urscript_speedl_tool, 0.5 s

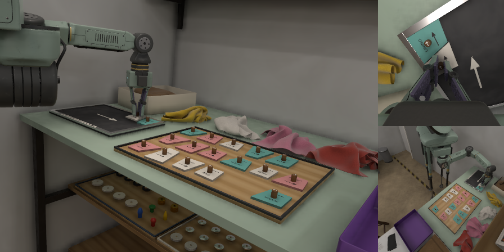R -166 276 1152, 0 100 0, -91 0 -42, 11. Base. Camera 319, 3 26 96, 100 -9 0

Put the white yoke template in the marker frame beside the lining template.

speedl(in_tool([0.002, -0.001, 0.010, 0.00, 0.00, 0.00]), a=5)
rq_move(239)
set_base([0.000, 0.000, 0.000])
